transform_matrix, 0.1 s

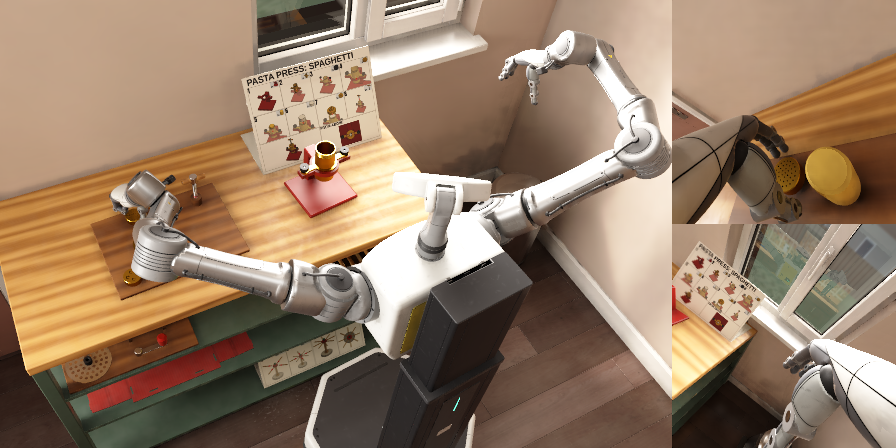R 384 -543 348, 0 0 -100, 100 0 0, 104, tips 9 -10 133, 25 112 135, 7 113 135, -11 113 131. L 719 500 31, 0 0 -100, -93 -38 0, 68, tips 12 -9 134, 26 -93 136, 7 -93 135, -11 -44 71. Base. Camera -575 711 1554, 51 -36 -78, -51 -86 6
right matrix: 0.000 1.000 -0.002 0.384 1.000 0.000 0.001 -0.543 0.001 -0.002 -1.000 0.348; gripper: 0.104; thumb: 0.009 -0.010 0.133; index: 0.025 0.112 0.135; middle: 0.007 0.113 0.135; ring: -0.011 0.113 0.131
left matrix: 0.378 -0.926 0.001 0.719 -0.926 -0.378 -0.001 0.500 0.001 -0.001 -1.000 0.031; gripper: 0.068; thumb: 0.012 -0.009 0.134; index: 0.026 -0.093 0.136; middle: 0.007 -0.093 0.135; ring: -0.011 -0.044 0.071
base: 0.000 0.000 0.000

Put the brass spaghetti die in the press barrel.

right matrix: 0.000 1.000 -0.002 0.384 1.000 0.000 0.002 -0.543 0.002 -0.002 -1.000 0.348
left matrix: 0.378 -0.926 0.001 0.718 -0.926 -0.378 0.000 0.500 0.001 -0.001 -1.000 0.031; gripper: 0.050; thumb: 0.014 -0.020 0.134; index: 0.026 -0.084 0.136; middle: 0.007 -0.083 0.135
